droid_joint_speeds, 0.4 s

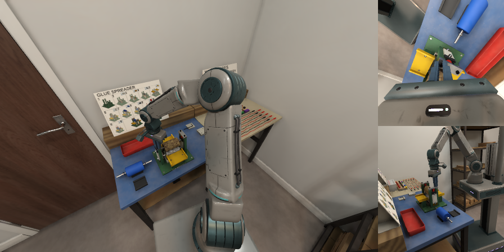R joints 24 28 52 112 -27 53 -94, 489 133 992, 0 0 -100, 70 71 0, 9. Torso joints 524. Base. Camera 2 122 1543, 71 -25 -66, -33 -94 0

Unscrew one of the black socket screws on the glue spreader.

[0.25, 0.16, 0.37, 0.01, -0.26, 0.11, -1.22, 1.00, 0.001, 0.000, 0.000, 0.000]
